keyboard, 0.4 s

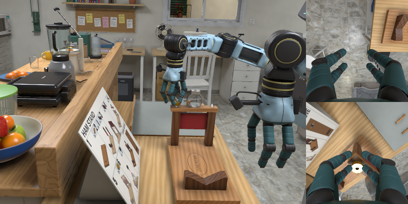R 90 354 1087, 1 100 1, 69 -1 72, 20, tips 19 -18 131, 19 18 131, -19 19 131, -19 -19 131. L 248 292 549, 0 100 0, -2 0 100, 46, tips 19 31 131, 19 -31 131, -19 -31 131, -19 31 131. Base. Camera 573, 1 32 95, 100 -3 0

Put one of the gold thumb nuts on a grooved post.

R> z18 thumb 0 -9 0 index 0 9 0 middle 0 12 4 ring 0 -13 4 L> x1
